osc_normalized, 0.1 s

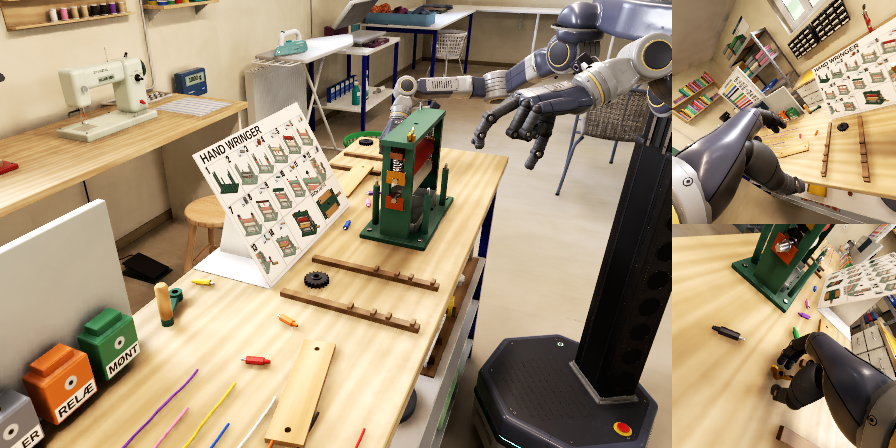R 502 -341 19, 0 0 -100, 45 89 0, 32, tips 15 23 124, 23 70 125, 6 70 125, -10 40 66, -21 39 59. L 490 361 316, 42 0 -91, -91 0 -42, 86, tips 15 4 124, 24 -97 125, 6 -98 126, -10 -40 66, -21 -39 59. Base. Camera 847 1120 600, -9 -88 -47, -99 11 0

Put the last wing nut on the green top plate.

[-0.001, 0.001, -0.004, 0.000, 0.000, 0.000, 0.34, 0.000, 0.000, 0.000, 0.000, 0.000, 0.000, 0.000, 0.000, 0.000, 0.000, 0.000, 0.000, 0.000, 0.000, 0.000, 0.000, 0.000, 0.000, 0.000, 0.000, 0.000, -0.79, 0.000, 0.000, 0.000, 0.000, 0.000, 0.000, 0.000, 0.000, 0.000, 0.000, 0.000, 0.000, 0.000, 0.000, 0.000, 0.000, 0.000, 0.000]
